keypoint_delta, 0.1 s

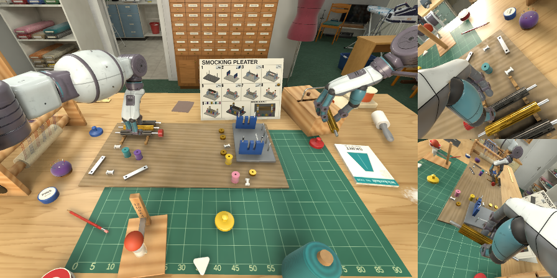R 418 366 534, 0 100 0, -97 0 26, 16, tips 22 41 153, 34 76 154, 9 77 154. L -310 504 659, 0 96 28, 1 -28 96, 26, tips 21 -35 153, 34 -81 155, 9 -81 155. Base. Head 0 41. Camera 583, 0 66 75, 100 0 0

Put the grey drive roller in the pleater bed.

R500498500485501503514501496t503526490i498487496m499488495 L499515503502502493502498502t500501500i500500500m500500500 B500500500 E500501
